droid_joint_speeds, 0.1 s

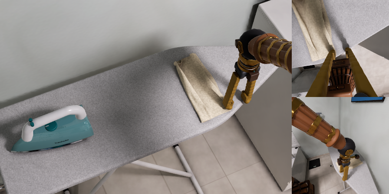R joints 8 22 111 0 47 -6, 753 -107 904, 0 0 -100, -4 -100 0, 48. Camera 59 565 2385, 48 -22 -85, -41 -91 0

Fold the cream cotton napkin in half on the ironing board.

[0.00, -0.01, -0.01, 0.00, 0.02, 0.00, 0.66]
